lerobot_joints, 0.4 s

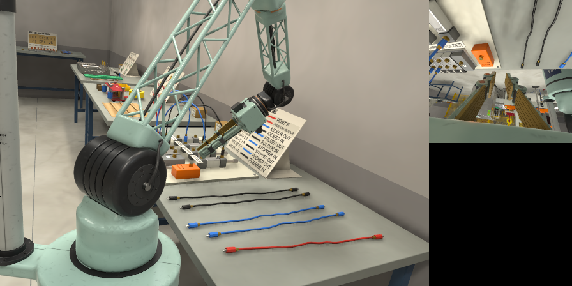R joints 34 34 113 32 72 23, 557 -157 152, -14 70 -70, -98 -20 -1, 30. Torso joints 19. Base. Camera -617 -176 534, 96 -1 -29, 3 -99 13
{"j1.pos": 34.4, "j2.pos": 34.0, "j3.pos": 113.1, "j4.pos": 31.7, "j5.pos": 71.6, "j6.pos": 22.9, "grip.pos": 17, "t1.pos": 18.9, "forward.pos": 0.0, "left.pos": 0.0, "turn_left.pos": 0.0}

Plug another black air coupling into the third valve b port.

{"j1.pos": 33.0, "j2.pos": 31.9, "j3.pos": 122.5, "j4.pos": 26.4, "j5.pos": 67.7, "j6.pos": 15.9, "grip.pos": 17, "t1.pos": 18.9, "forward.pos": 0.0, "left.pos": 0.0, "turn_left.pos": 0.0}
